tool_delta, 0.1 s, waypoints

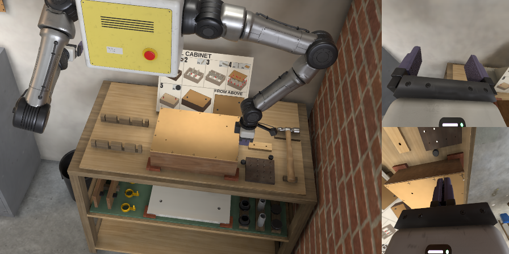R 280 1223 1087, 0 100 0, -11 0 -99, 2. L -450 1025 1415, 7 22 97, 99 8 -9, 94. Base. Camera 1416, 4 73 69, 100 -5 0

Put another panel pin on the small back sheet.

R434479499500500498498 L500500500499499500500 B500500500
